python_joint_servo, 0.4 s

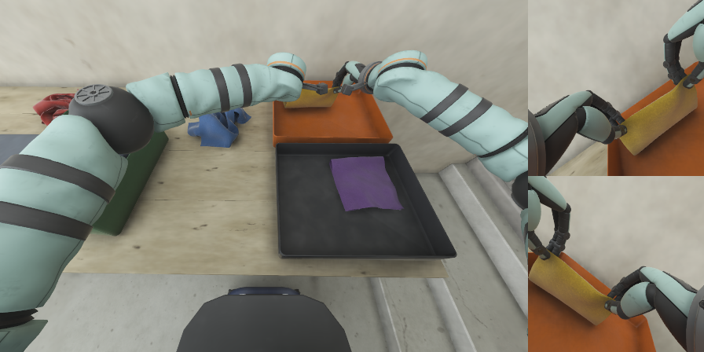R joints 77 62 -48 92 56 -56 73, 734 -217 896, 40 20 -90, 92 0 40, 1, tips 14 34 103, 17 47 104, 3 48 104. L joints 108 24 -79 67 51 -66 109, 733 -91 898, 40 -23 -89, -91 -2 -41, 1, tips 13 -33 103, 17 -46 105, 3 -48 105. Torso joints 116. Base. Head 0 40. Camera 234 -1 1203, 53 0 -85, 0 -100 0
right.servo_j([1.341, 1.090, -0.832, 1.598, 0.982, -0.983, 1.274])
right.gripper.move(0.001)
right.move_thumb(0.014, 0.034, 0.103)
right.move_index(0.017, 0.047, 0.104)
right.move_middle(0.003, 0.048, 0.104)
left.servo_j([1.881, 0.412, -1.377, 1.163, 0.893, -1.156, 1.898])
left.gripper.move(0.001)
left.move_thumb(0.013, -0.033, 0.103)
left.move_index(0.017, -0.046, 0.105)
left.move_middle(0.003, -0.048, 0.105)
torso.move(0.116)
base.move(0.000, 0.000, 0.000)
head.move(0.000, 0.699)

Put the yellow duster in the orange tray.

right.servo_j([1.285, 1.116, -0.824, 1.673, 0.946, -0.994, 1.328])
right.gripper.move(0.000)
right.move_thumb(0.014, 0.037, 0.102)
right.move_index(0.017, 0.044, 0.103)
right.move_middle(0.004, 0.047, 0.104)
left.servo_j([1.845, 0.433, -1.378, 1.253, 0.876, -1.202, 1.955])
left.gripper.move(0.000)
left.move_thumb(0.013, -0.038, 0.102)
left.move_index(0.017, -0.042, 0.103)
left.move_middle(0.003, -0.047, 0.104)
